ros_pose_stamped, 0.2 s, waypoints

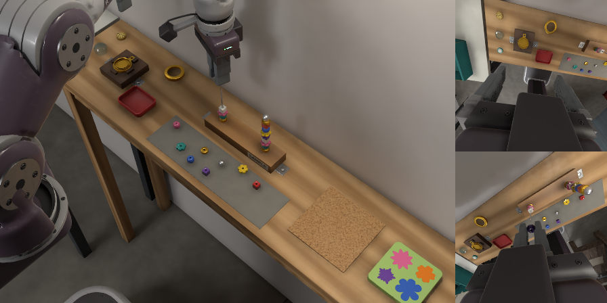R 535 -71 168, 0 0 -100, -35 -94 0, 16. L 490 188 258, 0 0 -100, 0 -100 0, 94. Base. Camera -2 -655 976, 41 44 -80, 69 -72 -5
right_pose: {position: {x: 0.5351, y: -0.0712, z: 0.1679}, orientation: {x: 0.984, y: -0.176, z: -0.002, w: 0.001}}
right_gripper: {position: 0.0159}
left_pose: {position: {x: 0.4901, y: 0.1881, z: 0.2581}, orientation: {x: -1.000, y: 0.000, z: 0.001, w: 0.000}}
left_gripper: {position: 0.0940}
base: {forward: 0.0000, left: 0.0000, turn_left: 0.000}

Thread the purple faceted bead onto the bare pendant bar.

right_pose: {position: {x: 0.5347, y: -0.0706, z: 0.1639}, orientation: {x: 0.984, y: -0.176, z: -0.003, w: 0.000}}
right_gripper: {position: 0.0000}
left_pose: {position: {x: 0.4903, y: 0.1882, z: 0.2580}, orientation: {x: -1.000, y: 0.000, z: 0.001, w: 0.001}}
base: {forward: -0.0001, left: -0.0001, turn_left: 0.000}
